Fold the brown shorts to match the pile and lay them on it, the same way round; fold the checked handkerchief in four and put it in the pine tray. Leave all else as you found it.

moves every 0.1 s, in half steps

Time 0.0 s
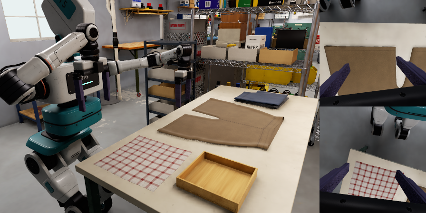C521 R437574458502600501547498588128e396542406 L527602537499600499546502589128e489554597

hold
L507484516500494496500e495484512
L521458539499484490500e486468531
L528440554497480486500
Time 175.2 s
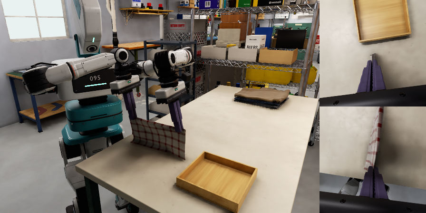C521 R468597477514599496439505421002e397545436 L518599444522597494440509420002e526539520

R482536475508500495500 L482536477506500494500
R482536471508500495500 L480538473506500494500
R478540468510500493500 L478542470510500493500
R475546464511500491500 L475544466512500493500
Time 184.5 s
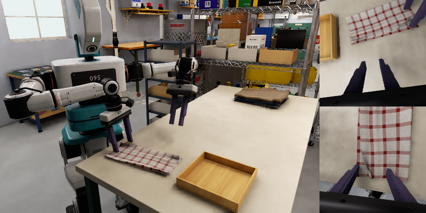C521 R457624467511599503439509421075e384563428 L515606475483590459420511559036e540558575

hold
R500500500
R500496500
R502494504
R507496514500500502500
R512500525500498504500
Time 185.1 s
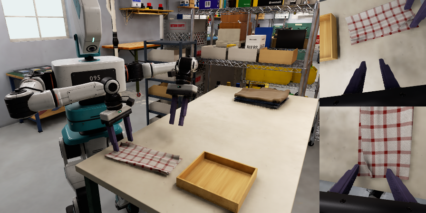C521 R458623468510599503439508421075e385562428 L515606475483590460420511559036e540558575

R517504535500498506500
R519504537498500506500
R519502535497500508500
R516502531497500508500
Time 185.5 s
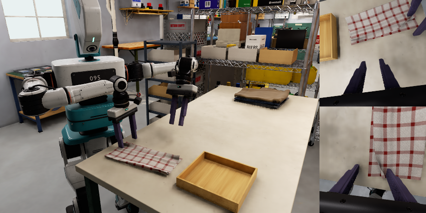C521 R462623475505600502439504420075e395561433 L515606475483590460420511559036e540558575

R514504529498500506500
R512506523498500506500
R509504515498500506500
R507502510
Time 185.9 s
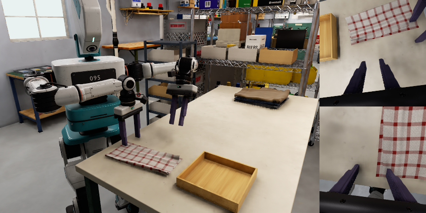C521 R465624480499600500439500421075e402561437 L515606475483590460420511559036e540558575

hold
R500500502500500500500
hold
hold
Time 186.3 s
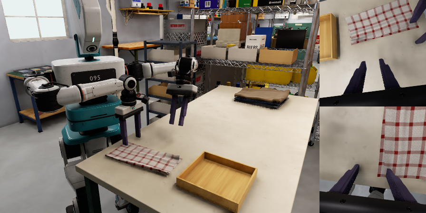C521 R465624481499600500439499421075e403561437 L515606475483590460420511559036e540558575

R500502500
R500504500
R500508500
R500510500
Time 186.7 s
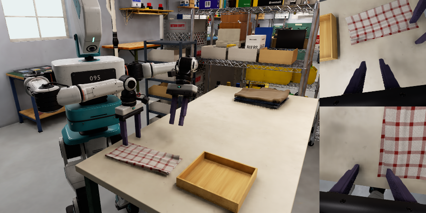C521 R465625481499600500439499421075e403561437 L515606475483590459420511559036e540557575

hold
R500510500
hold
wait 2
R500508500
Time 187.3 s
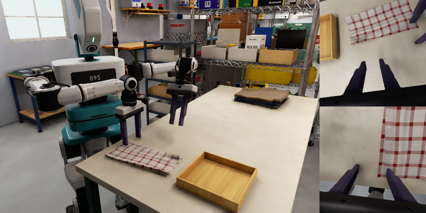C521 R465625481498600499439498421075e403561438 L515606475483590459420511559036e540558575

hold
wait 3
R500490500
R502478498
R502464494504500496500
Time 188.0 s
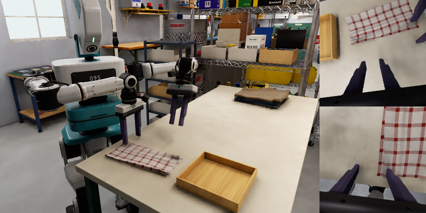C521 R465622481499600500439499420075e403560438 L515606475483590460420511559036e540558575

R499456488504500494500
R494450472504500494500
R491452461504500494500
R494470470
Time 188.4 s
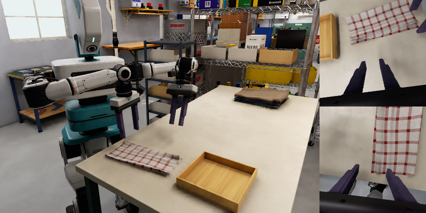C521 R464612474504600503439505421075e397556434 L515606475483590459420511559036e540558575

R497490490
hold
hold
R499498490500494498465 L498502498500500502504
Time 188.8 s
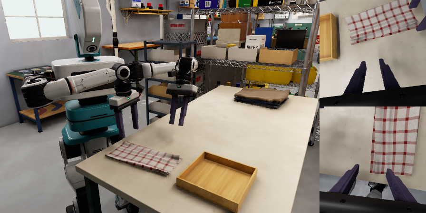C521 R464611474504600503440505420075e396555434 L515606475483590459420511559036e540558575

R499494480500486496500 L494502496
R498494476500480494500 L492502495
R498496474500478494500 L491502493
R498496472500476494500 L491504493502498500500
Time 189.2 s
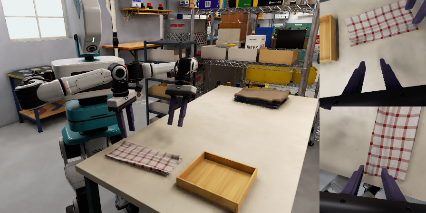C521 R463610468508600503453507412040e392556432 L513606473482590460420510559040e540557574

R500498470501476492500 L490504495
R502498470501474492500 L488504495
R502496470499472492500 L487504493500500502500
R502496468499470492500 L487506491500498502500
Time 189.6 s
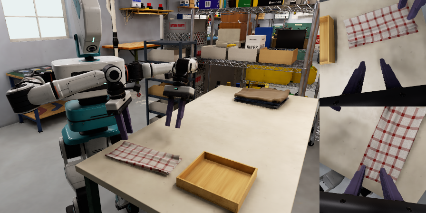C521 R463609462513599506473509404040e386558429 L511607472482590460419509558040e540557572

R501496466499468492500 L487506489500498502500
R503496466501468490500 L485506489
R504496470501468490500 L485504489500498502500
R504498470499466490500 L483506487
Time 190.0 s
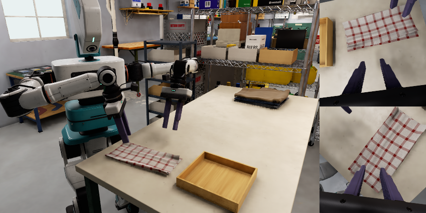C521 R463608454518598510498511401040e382561427 L507608469481590460418508557040e541557569

R506500467499466490500 L481506485502498502500
R506500467501466490500 L481506487
R506500471501464490500 L481506487
R508500471499464490500 L479508488500498502500
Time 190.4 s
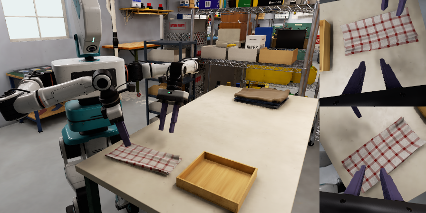C521 R465608447522596516525511404040e379563426 L503610466481590461417507556040e541556564

R510500471499464490500 L477508486
R508504473499466490500 L479508486502498502500
R508506477499466492500 L479508484502498502500
R508506477499468492500 L479508484500498502500
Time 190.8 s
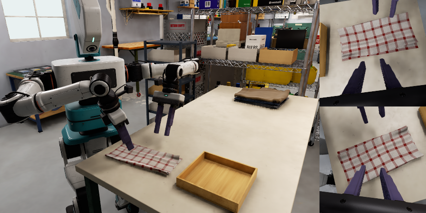C521 R467609441523595522550508414040e379565427 L498612463480590462416505555040e541556559

R510508477499468490500 L479506486500498502500
R510508477501470490500 L479506488500498502500
R510508479501472492500 L479508486500498502500
R511508481499472492500 L481508485502498502500e498492478
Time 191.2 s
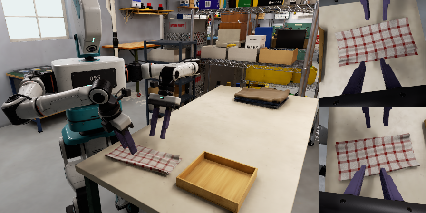C521 R469611436524593528568505427040e382567427 L494613460480590462416504554040e541556554

R511508483499474492500 L483506487502498502500
R509508483500476494500 L483504487
R509506483500478494500 L483504487500498502500
R509506487500480494500 L485504489
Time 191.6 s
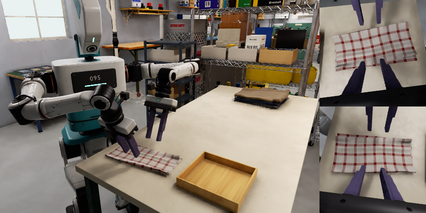C521 R471613432523592533581501441040e386568429 L490614457479590463415502552040e541555550

R507504491500484494500 L487504491
R506502496 L492504497
R502500498498498500500
hold
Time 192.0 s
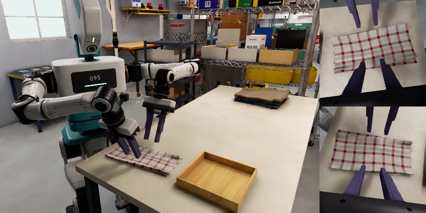C521 R472613431522591534584499446040e388568430 L489615456479590462415502552040e540555548

R500500500500500500500
hold
L500500498
R498500498 L498500498 B500500501
B501500503
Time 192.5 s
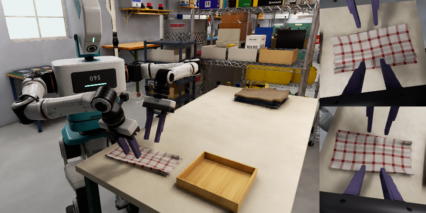C521 R472613431523591534584499446040e388568430 L489615456479590462415502552040e540555548

R496500500 L496500500 B502500505
R494500500500502500500 L494500500500502500500 B502500507
R490500499 L492500499 B502500510
R486500499500502500500 L490500497500502500500 B503500512
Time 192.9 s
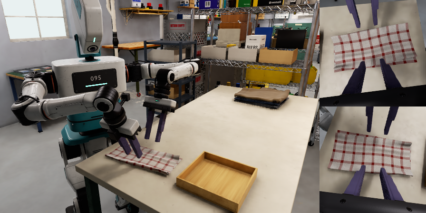C521 R473613431522591534584499447040e389568428 L489615457480590462414502551040e541555549

R484500499500504500500 L488500495500504500500 B504500513
R480500496500506500500 L483500493500504500500 B504500515
R476500496500504500500 L479500494500506500500 B504500516
R474500496500504500500 L477500494500506500500 B504500518
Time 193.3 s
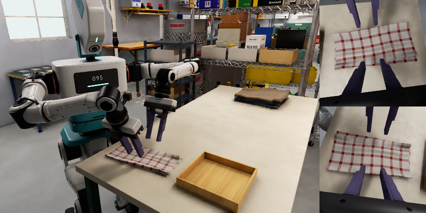C521 R475613432522591534585499448040e390569424 L490615458480590462414502550040e541555551

R471500494500506500500 L477500490500506500500 B505500519
R469500492500508500500 L475500488500506500500 B506500521
R465500493500508500500 L473500488500508500500 B506500522
R465500493502506502500 L471500488500508502500 B506500522
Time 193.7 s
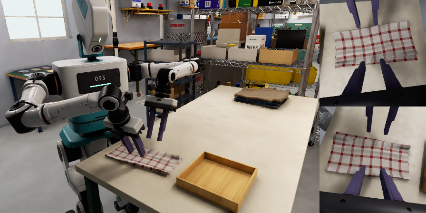C521 R476613433522592534586498448040e390570418 L491615459481590462413502549040e540555552

R463500491502508502500 L471500486500508502500 B506500523
R461502489500508500500 L471500484500508500500 B506500524
R459500489500508500500 L469498484500508500500e494490470 B506501524
R459498489500508500500 L467498484500510500500 B506501523
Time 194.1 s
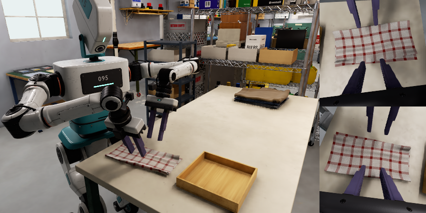C521 R476613433521591534586499449040e391572412 L492615460481590462412502548040e540554553

R459500487500510500500 L469500484498510500500 B506500523
R459502487500510500500 L467502482500510500500 B506500523
R459500487502508502500 L467500482500508500500 B506500523
R461500489502508502500 L469500484500508500500 B506500522
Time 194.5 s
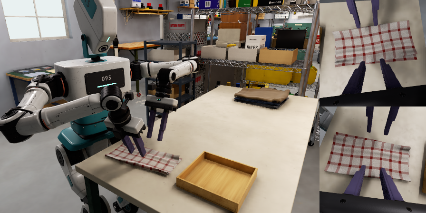C521 R476613433521591534586499449040e391572406 L492615460481590462412502548040e539553553

R463500489500508500500 L471500484500508500500 B506500521
R463500489500508500500 L471500484500510500500 B505500520
R465500489500508500500 L473500484500508500500 B505500519
R465500489500508500500 L473500486500508500500 B505500517
